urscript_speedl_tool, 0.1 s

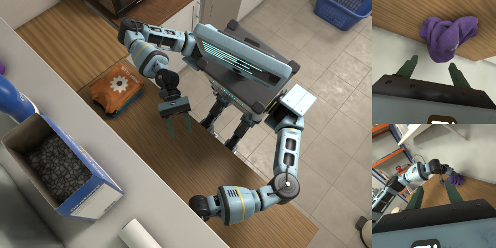R -2 847 324, 26 21 -94, -96 17 -22, 54. L -5 1067 -52, -32 74 -59, 86 -3 -51, 78. Base. Camera 2134, 2 92 39, 100 -2 0

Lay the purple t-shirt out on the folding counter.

speedl(in_tool([0.008, -0.007, 0.002, 0.00, 0.00, 0.00]), a=5) # right
rq_move(123) # right
speedl(in_tool([0.000, 0.008, 0.019, 0.04, 0.01, -0.07]), a=5) # left
rq_move(74) # left
set_base([0.000, 0.000, 0.00])
